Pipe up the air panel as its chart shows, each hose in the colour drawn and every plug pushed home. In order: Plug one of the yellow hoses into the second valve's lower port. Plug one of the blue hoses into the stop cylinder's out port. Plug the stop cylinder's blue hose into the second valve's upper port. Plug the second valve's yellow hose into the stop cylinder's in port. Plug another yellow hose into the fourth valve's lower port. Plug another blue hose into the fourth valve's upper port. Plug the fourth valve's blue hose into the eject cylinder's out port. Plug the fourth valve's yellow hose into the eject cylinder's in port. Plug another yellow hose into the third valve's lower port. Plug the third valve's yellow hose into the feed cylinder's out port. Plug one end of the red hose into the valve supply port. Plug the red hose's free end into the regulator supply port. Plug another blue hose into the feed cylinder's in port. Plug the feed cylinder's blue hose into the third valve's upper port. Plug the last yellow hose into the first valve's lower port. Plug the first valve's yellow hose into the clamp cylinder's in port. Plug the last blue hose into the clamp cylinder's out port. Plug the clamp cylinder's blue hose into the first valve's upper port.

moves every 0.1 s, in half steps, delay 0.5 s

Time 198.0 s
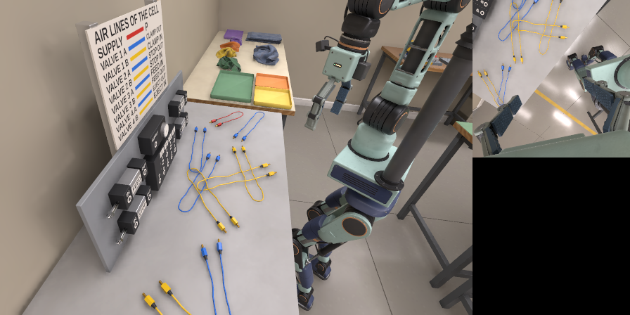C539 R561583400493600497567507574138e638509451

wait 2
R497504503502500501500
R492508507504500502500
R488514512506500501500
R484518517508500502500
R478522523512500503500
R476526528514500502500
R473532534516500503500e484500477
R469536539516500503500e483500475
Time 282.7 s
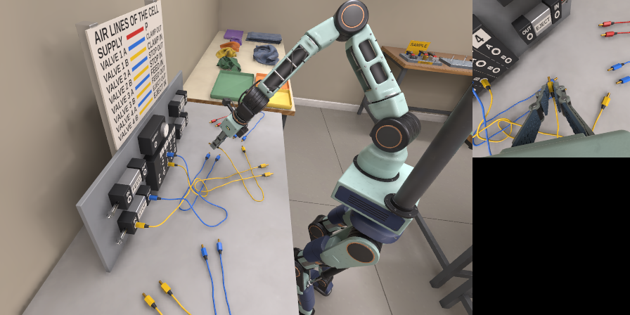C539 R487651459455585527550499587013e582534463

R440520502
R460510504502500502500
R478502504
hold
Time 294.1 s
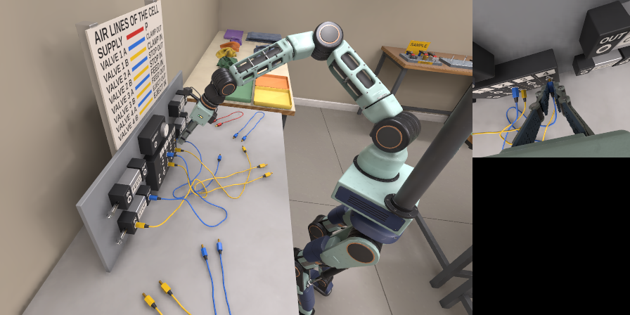C539 R456643454448585505510500600013e572551472

hold
hold
R490498501
R498500500
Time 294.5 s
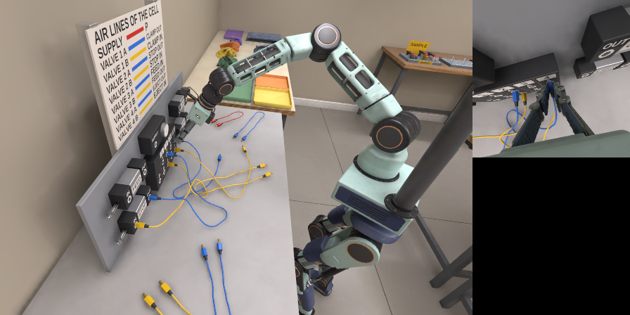C539 R454643454447585505510500599013e571553471

R500500500
R500500500500500504512
hold
R500500500500500500500
hold
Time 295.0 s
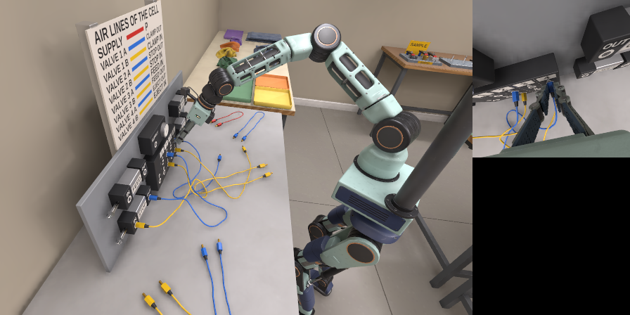C539 R454643454447585506510500599013e571553471

R502496500
R514482499
R532464499
R554442496500506500500e550446499
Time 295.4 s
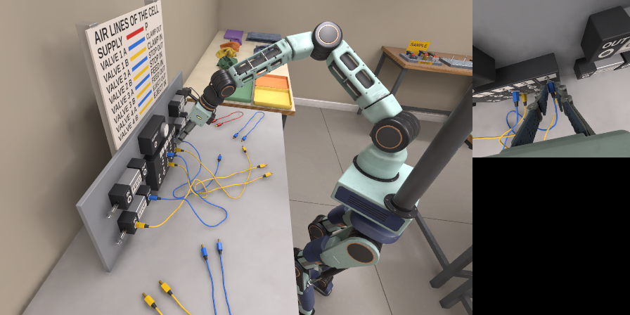C539 R454643454445583506510500600024e571551471

R570430496500516500500e563428483
R582430499500536498500e563412453
R585440501500552498500e553414430
R581452503500560498500
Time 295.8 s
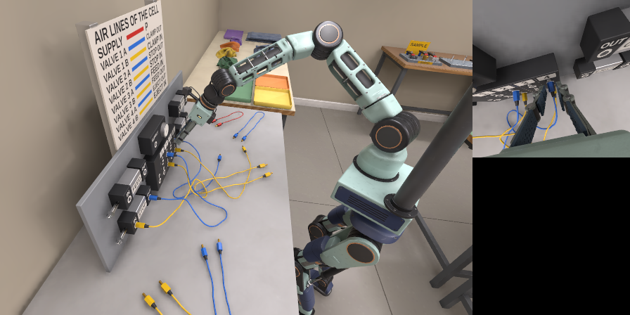C539 R455641454445583506510500600025e573550471

R577466506500564498500
R569482509500566496500
R559496510500566496500
R545518511500568498500e465508476
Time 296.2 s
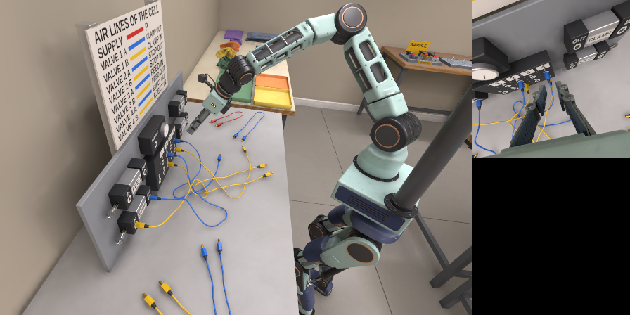C539 R469627454446583513523500597025e585535466

R531538511500568498500e443526490
R515566510500564498500e421546498
R503586512500564500500e407564500
R497598512500560500500e405578500
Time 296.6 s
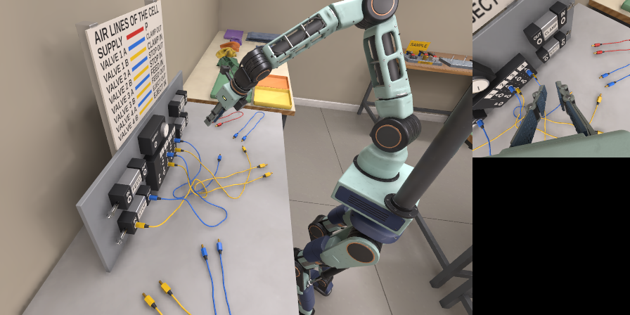C539 R486620455458584535564500577025e592522451

R493598511500554500500e413580499
R497590506500538500500e434568501
R498580504500520500500
R500564502500508502500
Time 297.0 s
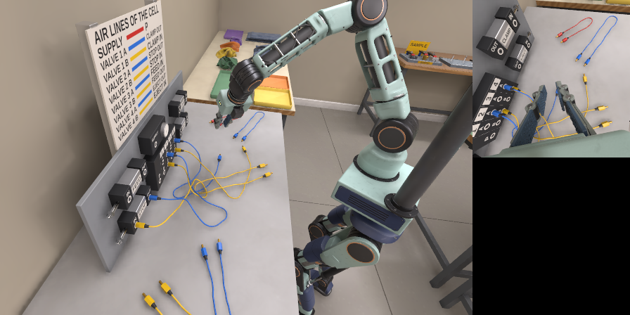C539 R493628457480584550593500538025e581527448

R498544500500502502500
R500522500
R500506500
hold
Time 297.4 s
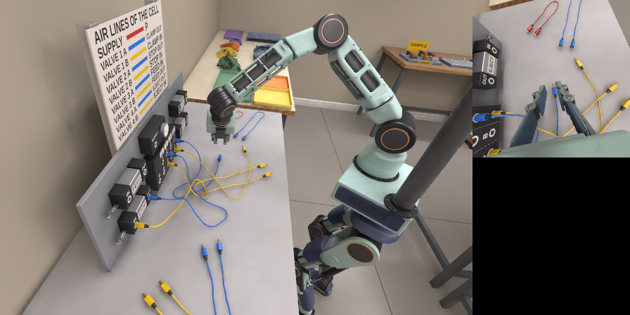C539 R492648459501585553600500499025e563543448

hold
R500520498498502500500
R500540498
R500546498500502500500
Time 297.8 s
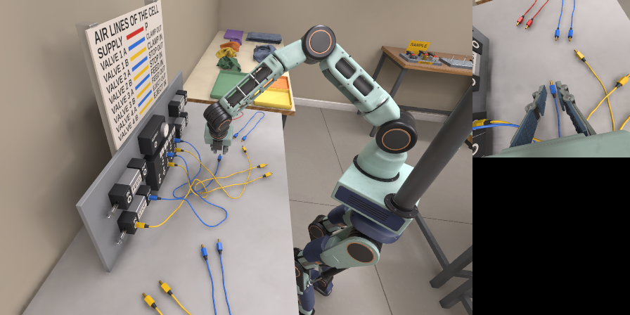C539 R492659460503584553600500495025e558549448

R500536500500502500500
R500524500
R498510500
hold
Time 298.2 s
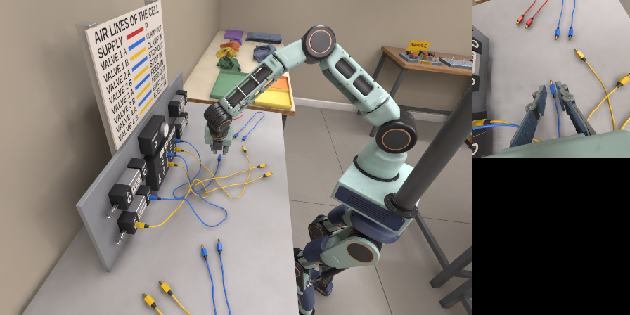C539 R492660460503585553600500495025e557550448

hold
R500504500500500500490
R500504500500500500490
R502504500498500500478
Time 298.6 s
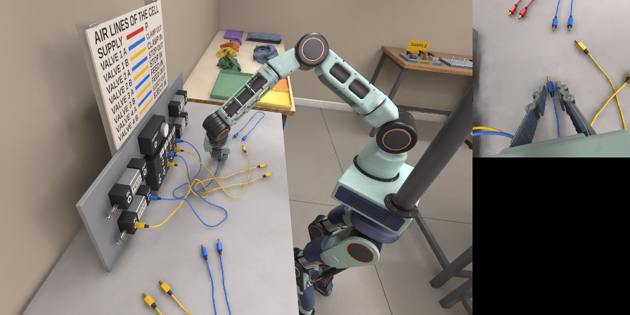C539 R492668460504585553600500493025e554554447

hold
hold
hold
hold
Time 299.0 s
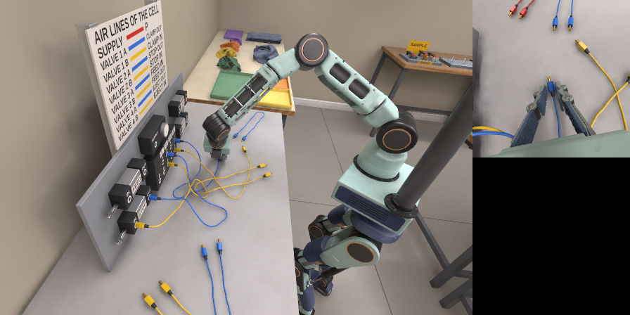C539 R492668460503585553600500493018e554554447

hold
R500480496e507494505
R499452494500498498500e517478504
R496418500500488500500e532452503
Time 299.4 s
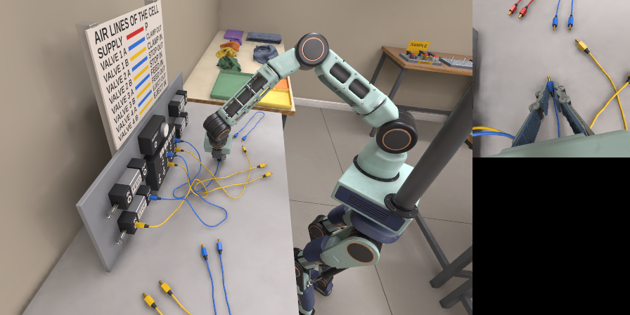C539 R492668460503585553600501493013e554554447

R490400505500474500500e549436503
R487396513500458500500e564428511
R482404520500444498500
R481420526500438498500
R481432526500436500500
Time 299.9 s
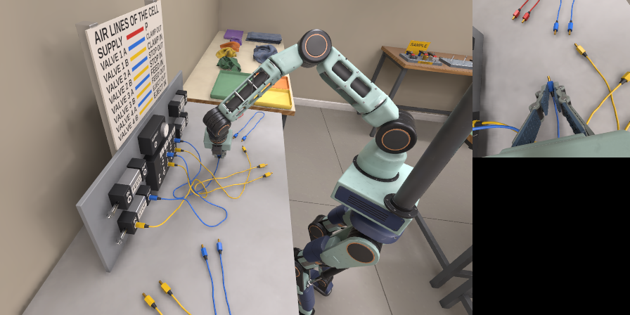C539 R492661459503585552600500495013e556552448

R481448526500434500500
R480466524500436500500e563478540
R479490526500436500500
R481512526500436500500
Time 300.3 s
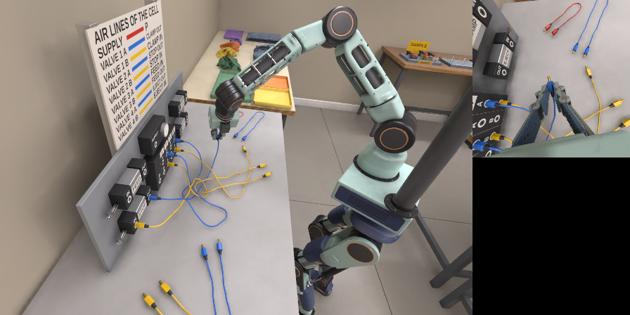C539 R489640462485585550596500529013e569537450

R480536524498434500500
R480552522498436500500
R473562525500440502500e510574593
R464562522500448502500e500590591
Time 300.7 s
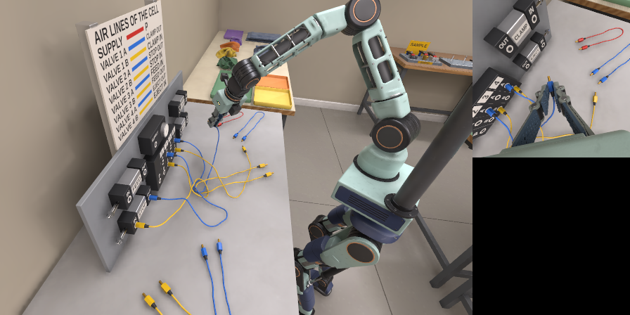C539 R485630468463585538571500570013e584528456

R445552516498466500500
R431538509500486500500
R440524504
R458512503502500502500
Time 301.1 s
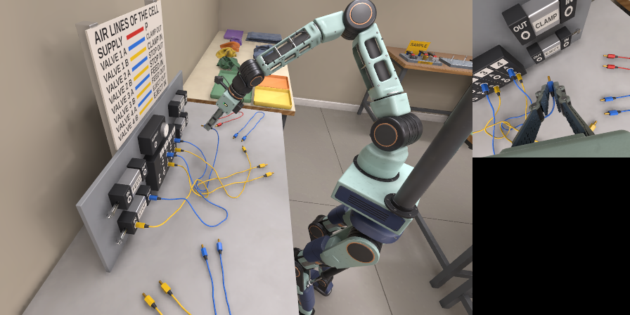C539 R480638473450585516530500595013e591534470

R480502504
hold
R498500500
hold
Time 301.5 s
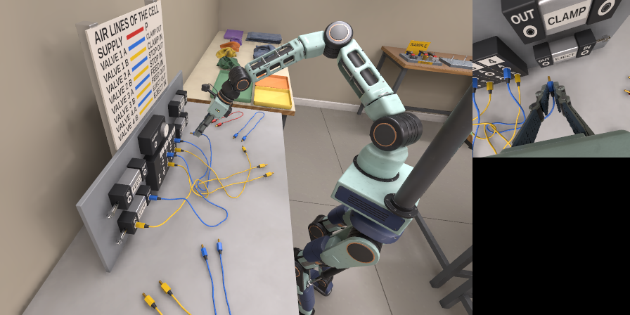C539 R468649476448585504510501600013e586552484

hold
hold
hold
hold
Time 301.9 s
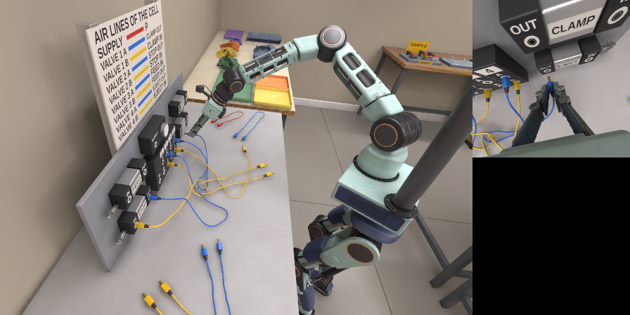C539 R464649477447585505510500600013e581556483

R494500501
R488500501
R484502502
R484500502
R484498502
R484500500
R484500500
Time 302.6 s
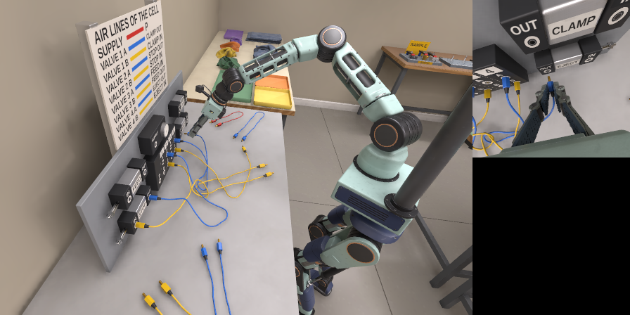C539 R463649477447585505510500600013e581556483

R482500500500500502500
R478500500500500504500
R480498500
R478498498500498504500
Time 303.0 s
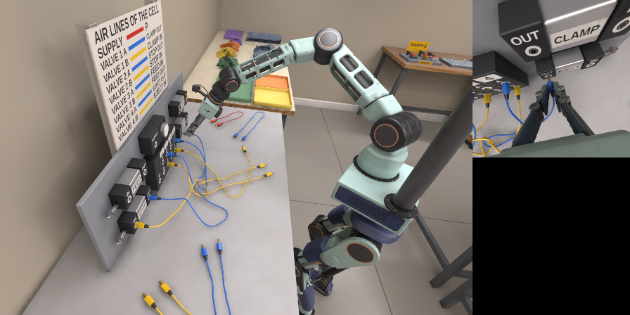C539 R460650477447585505510500600013e578559483

R476500499501498506500
R480500498
R480498498
hold
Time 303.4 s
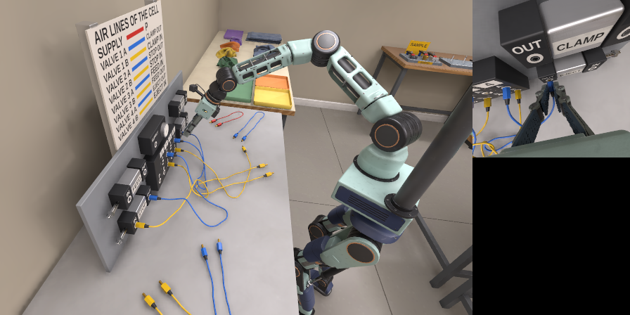C539 R458650477447585506510500599013e576560482

hold
R490498499
R498500498
R500500498
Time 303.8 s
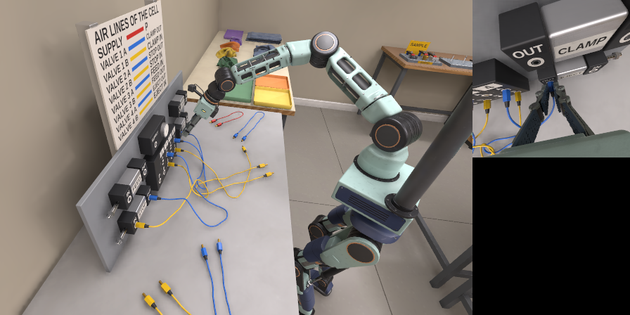C539 R456650477447585505510500600013e575561482

R500500498498500502512
hold
R500500500500500502500
hold
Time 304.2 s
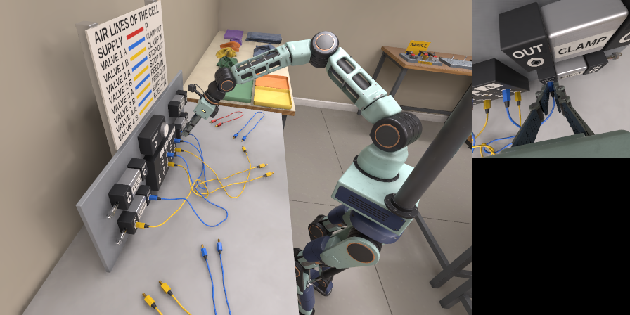C539 R457650477447585505510500600013e576560482

R502498502
R514484500e515492506
R530466497
R552446496500504500500
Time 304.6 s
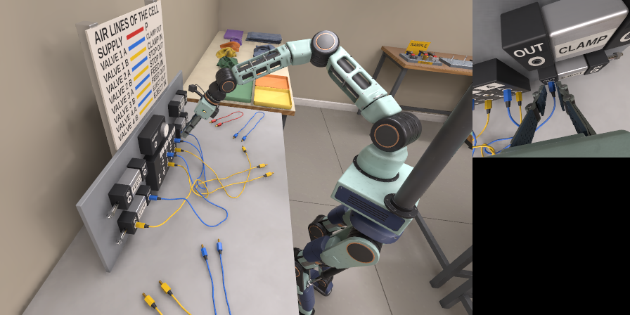C539 R456650477446584505510500600025e576560482

R572440494500510498500
R590450494500518498500
R602468495500528498500e566408457
R606482497500534498500e560412443
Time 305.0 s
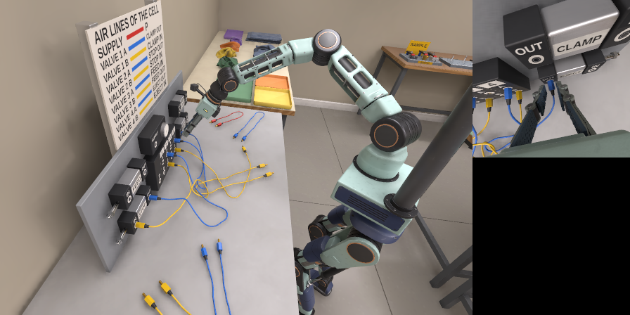C539 R459647477445583505510500600025e578559483

R608488498500538498500
R611490500500542498500
R611494500500546496500
R609502500498552496500
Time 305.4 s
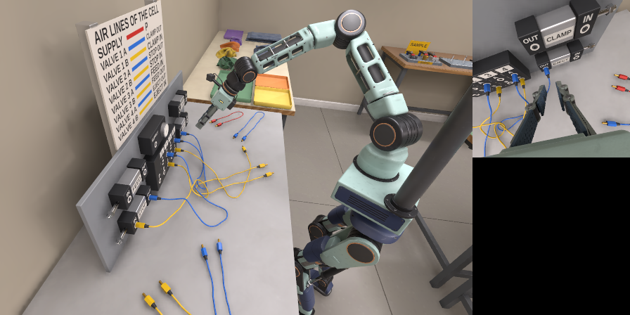C539 R475636476446583511520500598025e590543479

R599512501498556498500e515468438
R575526506500560498500e487492473
R551540509500564496500e458514505
R525554509498562496500e433536529
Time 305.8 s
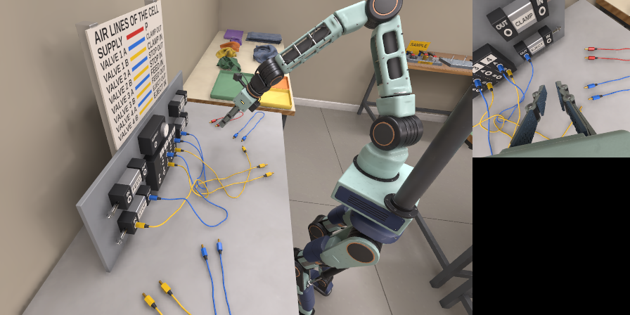C539 R499633476451583526547500588025e602524463

R509564511500556498500e420550541
R503570508500542498500
R500570504500524500500
R502560502500512500500
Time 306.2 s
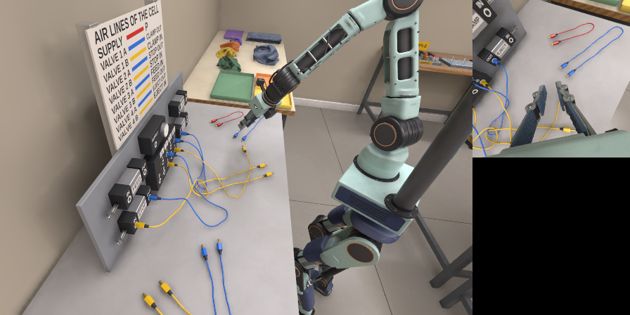C539 R519638477469584544583501556025e603518450

R500542500
R500520498
R500506500
R500500500
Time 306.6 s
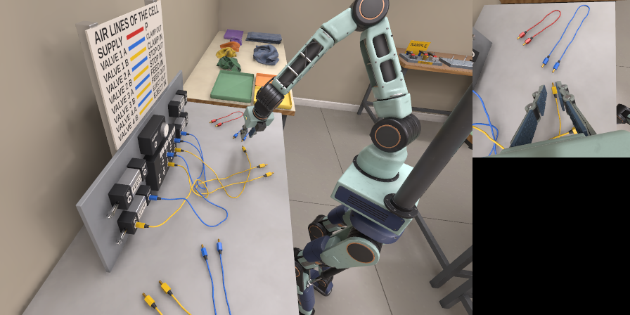C539 R520653478486585551596500527025e587528458

R500500500
R500504500
R498520500
R498540498500502500500
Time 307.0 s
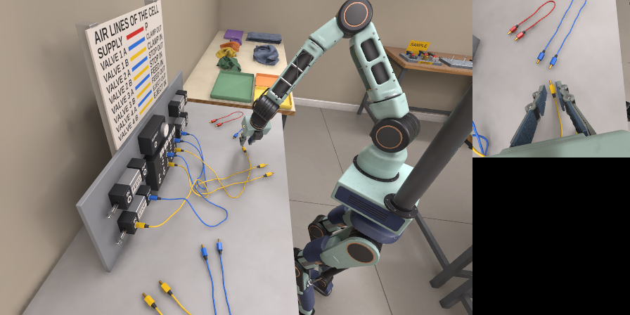C539 R520659478487585551597500525025e583532460

R498544498
R498536500
R500522500500502502500
R500512500
R500506500500500500500
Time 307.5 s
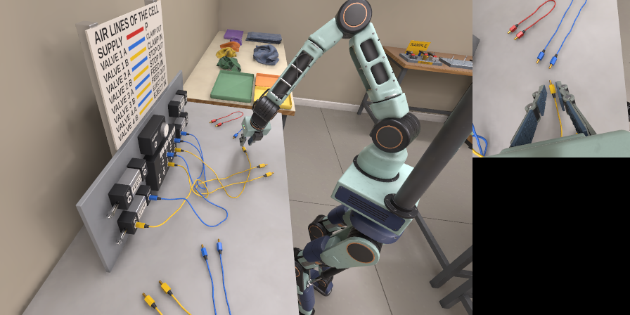C539 R520660478487585551597500526025e582533460

hold
hold
R500506500500500500490
R500506500500500500490e499506508
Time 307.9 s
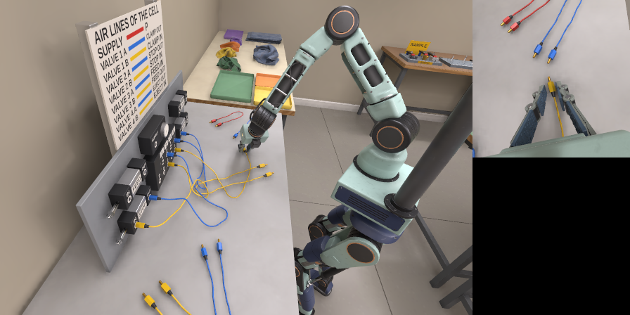C539 R520668478487585551597500524025e577538462

R500506500498500498490
R500504500498500498492
R502504500500500500492
R502504500500500500493
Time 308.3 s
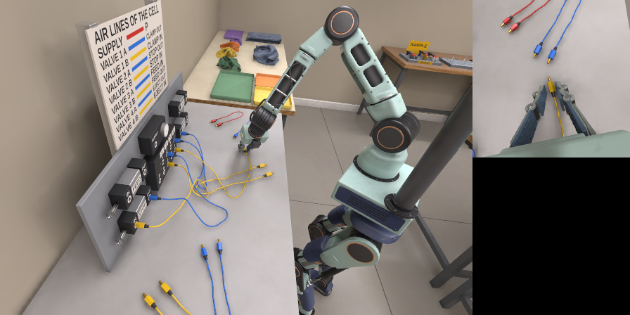C539 R520668478487584552597500524025e576538462

R502504500500500500493
hold
hold
hold
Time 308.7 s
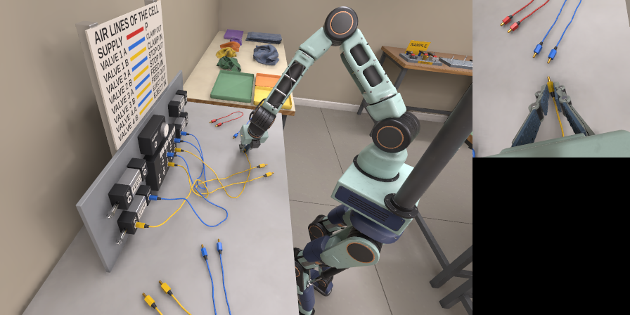C539 R519668478487585552597500524014e577539463

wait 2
R502480498
R502456496498498498500
R494434503490488497500
R485432512481478494500
R482450518479474492500
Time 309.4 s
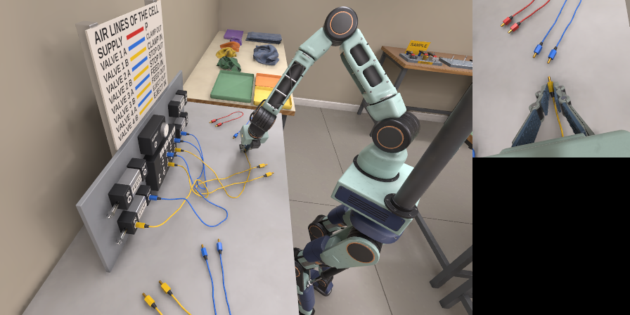C539 R519668478487584552597500524013e576538463

R480474520481472492500
R473486525481468492500e534518551
R463486530481460490500e531532565
R452484539485448492500e524544570
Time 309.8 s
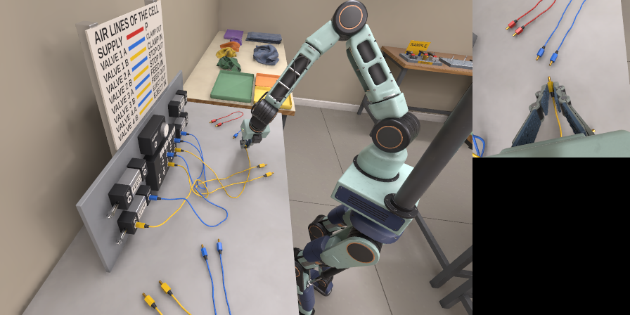C539 R519658478485587547596500530013e587530461

R440484543493440495500e515550565
R430484544502436504500e510550555
R426484542509436513500
R424482538512438521500
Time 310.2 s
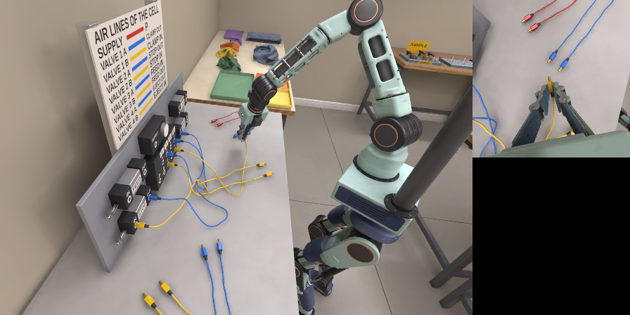C539 R514652482483593532588500547013e593531468

R421484535511442527500
R421492531509448527500e513564549
R419498529507454523500e501578548
R418510521504472516500e471572529
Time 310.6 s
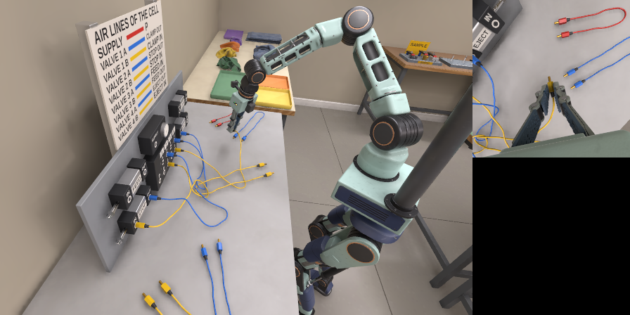C539 R502649491476595518561500579013e597541481

R419522511e449560508
R434520505502498504500e447540494
R456512503
R480502500
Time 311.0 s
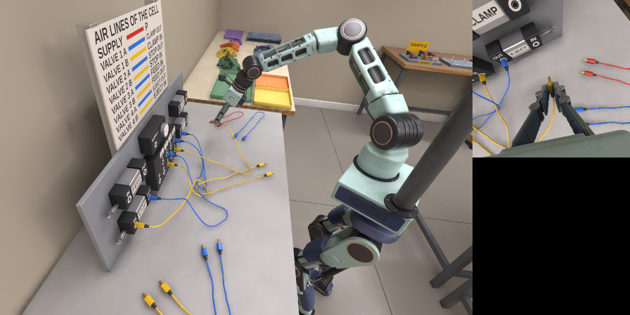C539 R485646499455589510522501597013e599552491

hold
R500500498
hold
R498500500
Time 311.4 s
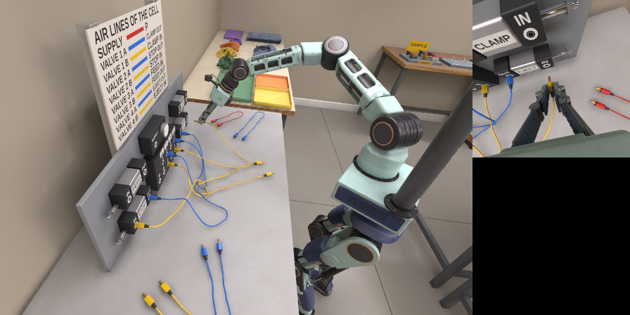C539 R469649502448585505510501600013e590566494

R492500501
R486500502
R484502502
R486500503
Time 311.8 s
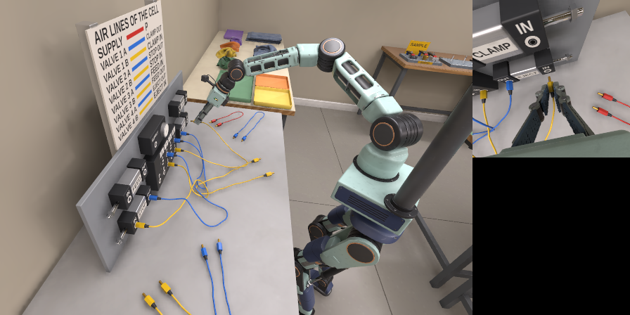C539 R466649502447585505510500600013e588567494

R484498502
R484498500
R484500500500500502500
R482498500
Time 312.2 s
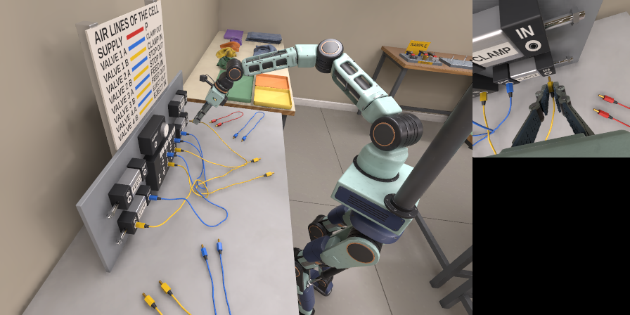C539 R464650503447585505510500600013e587568493

R480498500500500504500
R480498500
R478498498501500506500
R476498499
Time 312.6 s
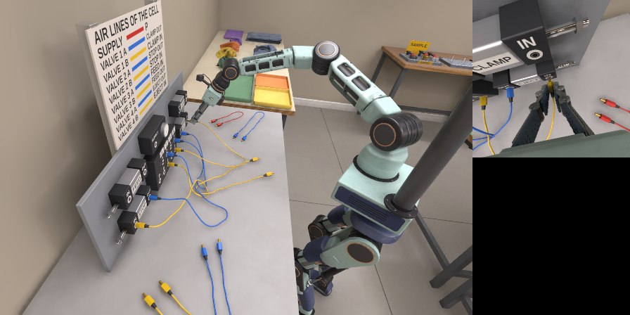C539 R461650503448585505510500600013e584570492

R476496499
R478496498500500504500
hold
hold
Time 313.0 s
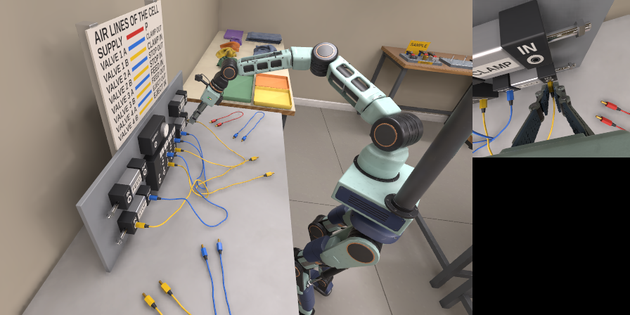C539 R460650503448585505510500600013e582571492

R490498499
R498500500
R500500500
R498498498500500502512
